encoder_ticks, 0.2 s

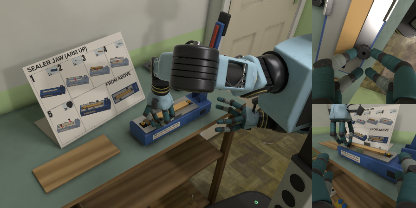R joints -29 11 -65 118 -68 -8 135, 205 196 92, 56 83 -2, 83 -56 1, 112, tips 19 -66 131, 19 66 131, -19 66 131, -19 -66 131. L joints 39 126 -61 139 -83 59 -122, 251 421 87, 0 0 -100, -77 -64 0, 20, tips 19 17 131, 19 -19 131, -19 -9 128, -19 9 128. Torso joints 654. Base. Camera -430 750 757, 71 -33 -62, -39 -92 4
1718,2173,1305,3385,1278,1958,3588,112,19,-66,131,19,66,131,-19,66,131,-19,-66,131,2488,3486,1350,3628,1108,2719,660,20,19,17,131,19,-19,131,-19,-9,128,-19,9,128,654,0,0,2048

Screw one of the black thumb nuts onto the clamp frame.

1720,2174,1303,3387,1280,1955,3587,112,19,-66,131,19,66,131,-19,66,131,-19,-66,131,2504,3468,1348,3612,1107,2742,424,5,18,13,130,20,-7,128,-19,-10,129,-19,10,128,653,0,0,2048
